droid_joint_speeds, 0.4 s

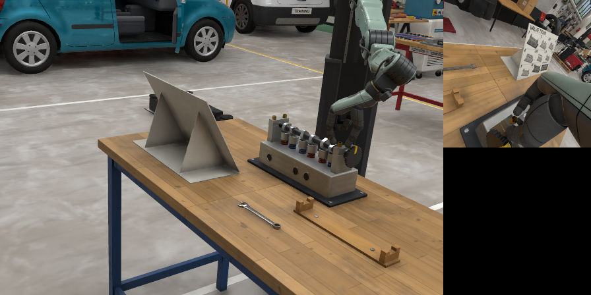R joints -8 66 29 -36 -106 103, 795 -24 1047, 0 0 -100, -21 -98 0, 10, tips 19 36 149, 20 79 150, 8 52 84, -13 50 74. Torso joints 703. Base. Camera 2314 -58 1549, -92 -20 -35, -23 97 7

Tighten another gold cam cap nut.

[0.00, -0.41, 0.86, -0.10, 0.00, -0.76, 0.92, 0.000, 0.000, 0.000, 0.000, 0.000, 0.000, -0.002, 0.002, 0.007, 0.000, -0.005, 0.007, 0.000, 0.000, 0.000, 0.000]
